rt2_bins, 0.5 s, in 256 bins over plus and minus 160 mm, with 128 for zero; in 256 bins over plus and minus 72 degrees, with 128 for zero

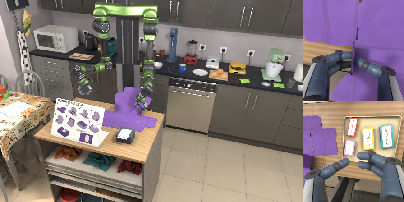R 399 -342 152, 32 7 -94, -15 -98 -13, 16, tips 0 -17 130, 12 16 131, -12 16 131. L 469 166 52, 2 6 -100, -23 -97 -6, 0, tips 0 7 128, 12 -8 130, -12 -7 130. Base. Camera 2263 232 1249, -85 1 -52, -1 100 4

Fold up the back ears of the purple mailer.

0 128 128 128 128 128 128 222 128 128 128 128 128 128 128 128 128 121 144 127 142 125 98 255 128 128 128 128 128 128 128 128 128 128 128 128
